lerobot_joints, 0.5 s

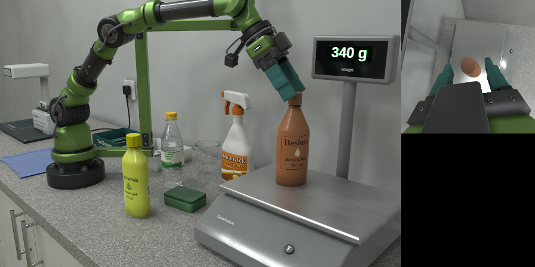R joints -56 40 19 47 -35 70 -13, 284 583 309, 25 52 -82, 90 -43 0, 65. Camera 1061 417 429, -96 -3 -26, -3 100 -2
{"j1.pos": -55.7, "j2.pos": 39.8, "j3.pos": 18.8, "j4.pos": 47.3, "j5.pos": -34.8, "j6.pos": 69.9, "j7.pos": -13.3, "grip.pos": 70}

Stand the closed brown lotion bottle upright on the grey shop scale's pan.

{"j1.pos": -52.5, "j2.pos": 26.9, "j3.pos": 19.7, "j4.pos": 57.5, "j5.pos": -33.2, "j6.pos": 76.9, "j7.pos": -16.3, "grip.pos": 87}
